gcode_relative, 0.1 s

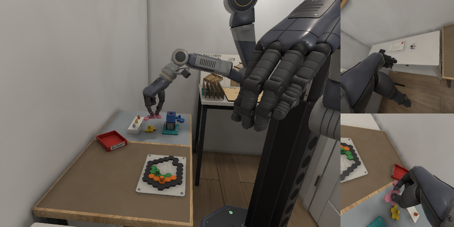R 375 -310 132, 0 -1 -100, 100 -8 0, 0, tips 15 36 124, 16 56 125, 6 45 63, -10 42 56, -22 42 51. L 462 202 348, 0 0 -100, -100 0 0, 96, tips 15 12 123, 21 -106 124, 4 -106 125, -13 -107 122, -28 -104 102. Base. Camera 718 345 443, -50 -77 -39, -85 53 3

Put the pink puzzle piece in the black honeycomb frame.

T1 G91 G1 X4.0 Y8.3 Z-1.1 A-0.1 B0.0 C4.0 S0.5
